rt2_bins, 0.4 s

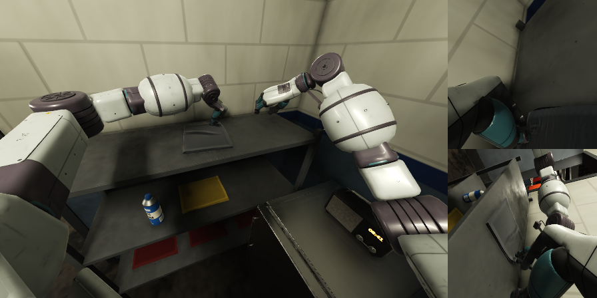R 774 146 1345, 56 40 -73, -51 85 8, 23, tips 21 28 153, 22 88 155, 9 54 93. L 819 423 1226, 10 41 -91, -98 20 -1, 0, tips 21 -47 154, 24 -68 156, 9 -53 88. Head 25 33. Camera 118 37 1562, 76 35 -54, 42 -91 0

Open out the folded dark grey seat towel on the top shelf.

0 128 128 128 128 128 128 207 128 128 128 128 128 128 128 128 128 123 133 159 128 128 128 255 128 128 128 127 127 129 128 128 124 128 128
